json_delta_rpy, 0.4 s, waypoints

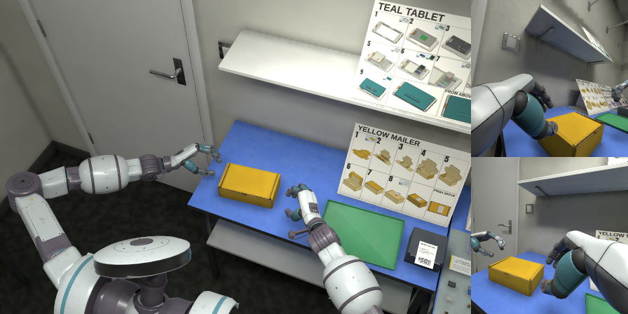R 663 -261 964, 33 58 -75, 89 9 46, 39, tips 22 29 153, 30 88 155, 6 88 154. L 764 74 922, 13 -84 -52, -80 22 -56, 34, tips 21 -31 154, 30 -85 154, 6 -85 155. Base. Camera -277 -493 2487, 56 25 -79, 34 -94 -6

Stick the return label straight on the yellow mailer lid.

{"right": {"position": {"x": -26.9, "y": -84.8, "z": -4.5}, "rotation": {"roll": 0.5, "pitch": -6.1, "yaw": -3.2}, "grip": 0.34, "thumb": {"thumb_x": 0.1, "thumb_y": -0.4, "thumb_z": 0.0}, "index": {"index_x": 0.0, "index_y": 0.1, "index_z": 0.1}, "middle": {"middle_x": 0.0, "middle_y": 0.0, "middle_z": -0.3}}, "left": {"position": {"x": 0.0, "y": -0.1, "z": 0.0}, "thumb": {"thumb_x": 0.1, "thumb_y": 0.0, "thumb_z": 0.1}, "index": {"index_x": 0.0, "index_y": -0.1, "index_z": 0.0}, "middle": {"middle_x": 0.0, "middle_y": -0.1, "middle_z": 0.0}}, "base": {"forward": 0.1, "left": 0.1, "turn_left": 0.0}}
